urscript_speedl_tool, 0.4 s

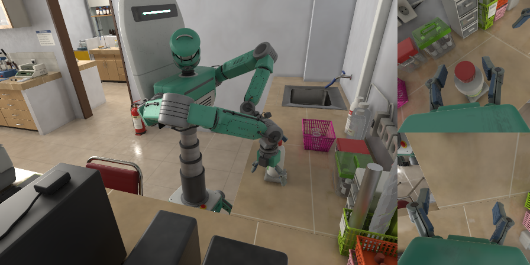R 232 626 759, 6 100 6, 73 0 -69, 114. L 326 575 933, 57 50 -66, -76 0 -65, 72. Base. Camera 766, -3 47 88, 100 7 0

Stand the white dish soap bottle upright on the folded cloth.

speedl(in_tool([0.001, -0.001, -0.001, 0.00, 0.00, 0.00]), a=5) # right
rq_move(4) # right
speedl(in_tool([0.004, -0.001, -0.010, 0.00, 0.00, 0.00]), a=5) # left
rq_move(98) # left
set_base([0.000, 0.000, 0.000])
